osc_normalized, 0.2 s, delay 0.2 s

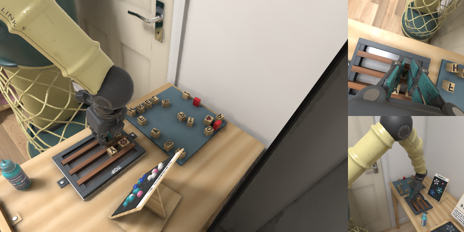R 644 -167 48, -34 3 -94, 9 100 0, 17. Camera 1003 -379 536, -37 60 -71, 79 61 10

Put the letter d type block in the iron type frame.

[0.001, -0.001, 0.021, 0.000, 0.000, 0.000, 0.43]
